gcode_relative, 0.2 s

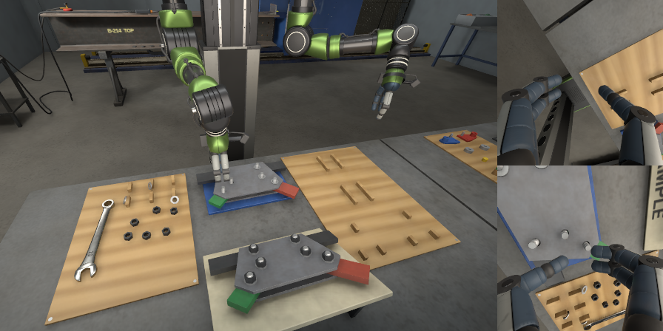R 463 -157 76, 23 3 -97, 96 -14 23, 29, tips 0 -24 130, 12 22 131, -12 22 131. L 348 452 164, -1 0 -100, 83 -56 0, 55, tips 0 37 146, 12 -35 146, -12 -36 146. Base. Camera 969 -243 537, -74 24 -63, 28 96 4

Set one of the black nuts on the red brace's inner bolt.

T1 G91 G1 X2.5 Y-19.1 Z-1.0 A-3.7 B0.8 C15.3 S29.4
T2 G91 G1 X0.0 Y0.0 Z0.0 A0.0 B0.0 C0.0 S55.5
